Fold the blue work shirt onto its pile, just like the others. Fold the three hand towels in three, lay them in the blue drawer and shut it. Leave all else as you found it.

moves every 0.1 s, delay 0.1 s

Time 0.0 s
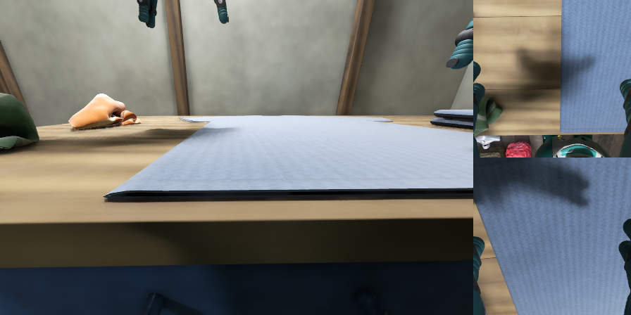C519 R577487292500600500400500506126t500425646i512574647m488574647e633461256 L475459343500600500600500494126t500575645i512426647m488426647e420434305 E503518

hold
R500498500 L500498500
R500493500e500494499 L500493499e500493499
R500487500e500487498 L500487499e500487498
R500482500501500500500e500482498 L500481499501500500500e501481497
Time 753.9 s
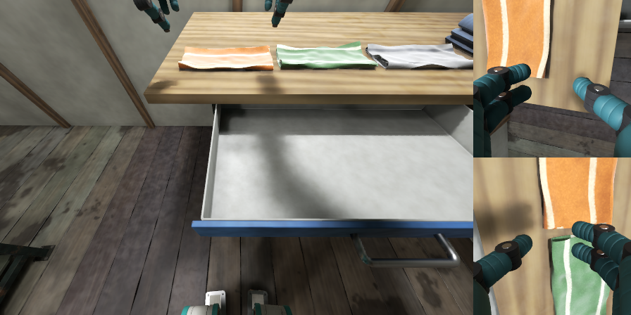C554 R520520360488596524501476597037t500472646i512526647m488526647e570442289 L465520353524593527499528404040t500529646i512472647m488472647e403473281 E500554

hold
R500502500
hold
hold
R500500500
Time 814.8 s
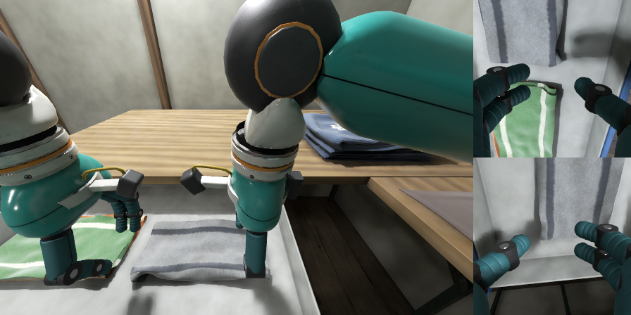C530 R504557286496599510500490600042t500470646i512529646m488529647e579512271 L454556285504599509500509400042t500530646i512471647m488471647e381489258 E500530

B491523500
B491525500
B490527500
B489529500
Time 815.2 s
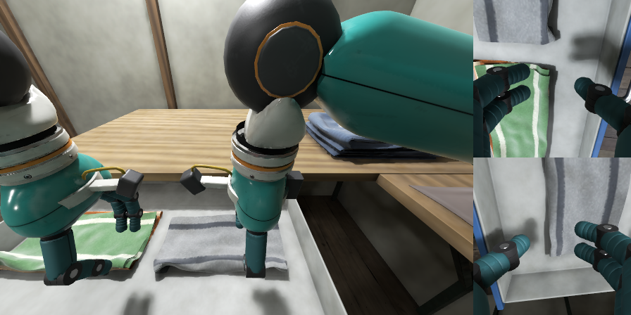C530 R504557286496599510500490600042t500470646i512529646m488529647e579512271 L454556285504599510500510400042t500530646i512471647m488471647e381489258 E500530

B488531500
B487533499
B486535499
R500500500 B486536500
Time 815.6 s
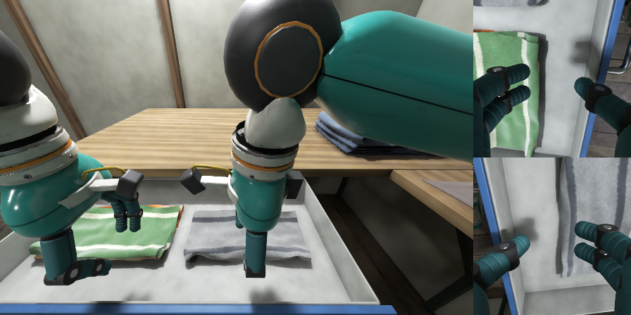C530 R504557286496599510500490600042t500470646i512529646m488529647e579512271 L454556285504599509500510400042t500530646i512471647m488471647e381489258 E500530

B486537500
B486537500
B485538500
L500500500 B485538500
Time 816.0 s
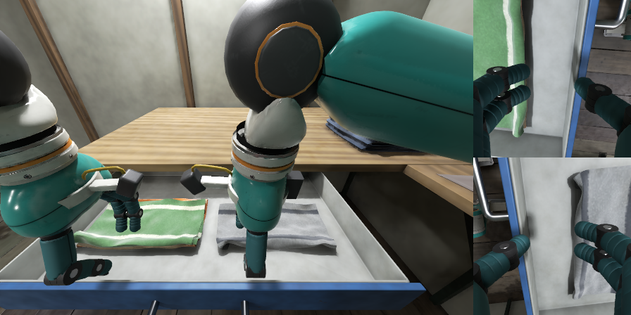C530 R504557286496599510500490600042t500470646i512529646m488529647e579512271 L454556285504599510500510400042t500530646i512471647m488471647e381489258 E500530

B485539500
B485539500
B485538500
B485537499
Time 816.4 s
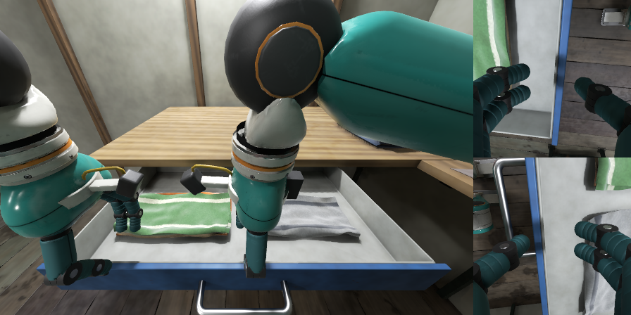C530 R504557286496599510500490600042t500470646i512529646m488529647e579512271 L454556285504599510500510400042t500530646i512471647m488471647e381489258 E500530

B486537499
B486536500
B487534500
B487533500
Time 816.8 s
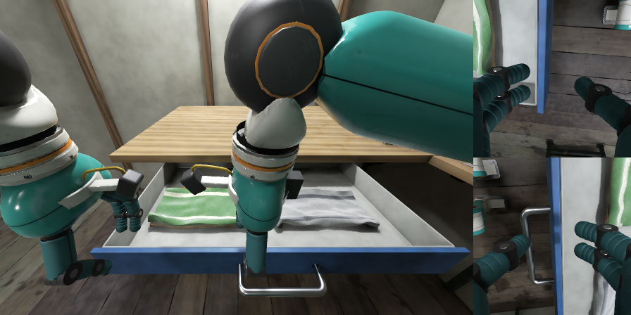C530 R504557286496599510500490600042t500470646i512529646m488529647e579512271 L454556285504599510500510400042t500530646i512471647m488471647e381489258 E500530

B488531500
B489529500
B490526500
B490524500
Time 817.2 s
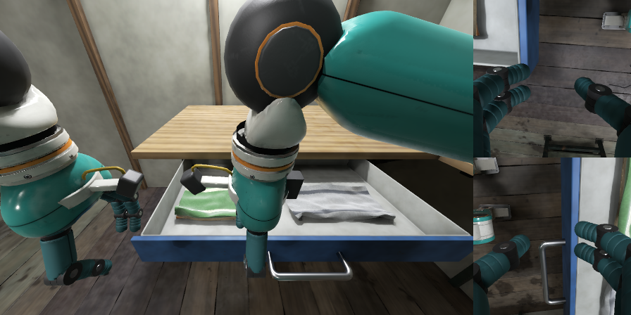C530 R504557286496599510500490600042t500470646i512529646m488529647e579512271 L454556285504599510500510400042t500530646i512471647m488471647e381489258 E500530

B491522500
B493519500
B494516500
B495513500
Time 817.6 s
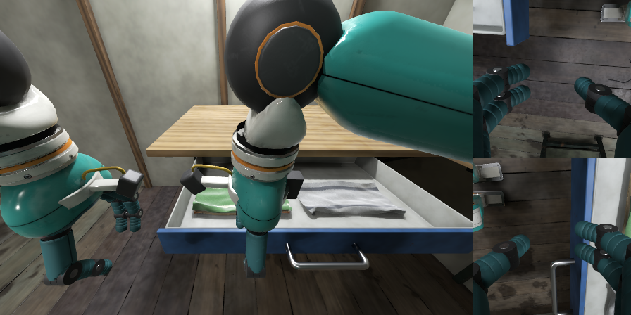C530 R504557286496599510500490600042t500470646i512529646m488529647e580512271 L454556285504599510500510400042t500530646i512471647m488471647e381489258 E500530

B496510500
B497507500
B498504500
hold
